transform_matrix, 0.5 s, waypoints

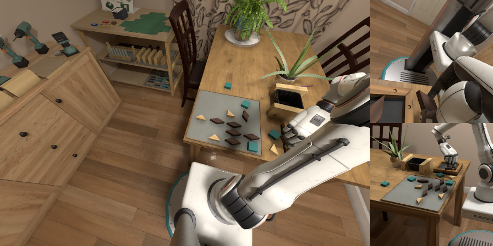R 384 -258 86, 0 2 -100, -88 47 1, 14, tips 21 41 176, 22 90 178, 10 64 90, -14 60 80, -31 59 72. Base. Camera 7 174 669, 50 14 -85, 27 -96 0
matrix: -0.473 -0.881 -0.005 0.384 -0.881 0.473 0.015 -0.258 -0.012 0.011 -1.000 0.086; gripper: 0.014; thumb: 0.021 0.041 0.176; index: 0.022 0.090 0.178; middle: 0.010 0.064 0.090; ring: -0.014 0.060 0.080; little: -0.031 0.059 0.072
base: 0.000 0.000 0.000

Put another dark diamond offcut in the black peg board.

matrix: -0.662 -0.749 -0.001 0.397 -0.749 0.662 0.008 -0.382 -0.005 0.007 -1.000 0.082; gripper: 0.000; thumb: 0.023 0.060 0.171; index: 0.024 0.072 0.173; ring: -0.014 0.061 0.080
